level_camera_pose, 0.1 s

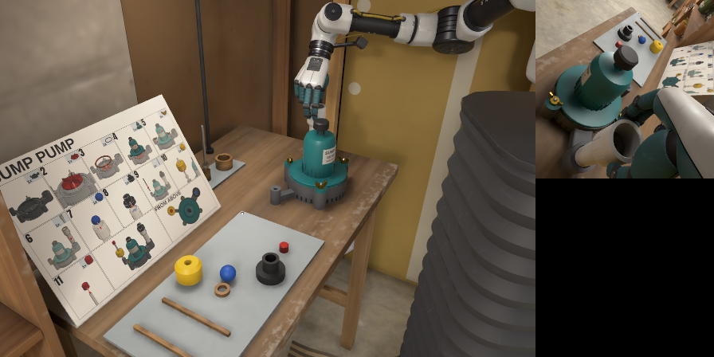R 128 442 1064, 0 100 0, -39 0 -92, 42, tips 13 19 124, 23 76 125, 6 75 124, -10 40 65, -21 39 59. Base. Camera 1410, 0 52 85, 100 0 0
R532610516500600500461500408042t500500500i500500500m500500500r500500500l500500500 B500500500

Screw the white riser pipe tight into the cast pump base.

R533610516500600500430500428024t506542484i498480495m499484494r500500498l501500497
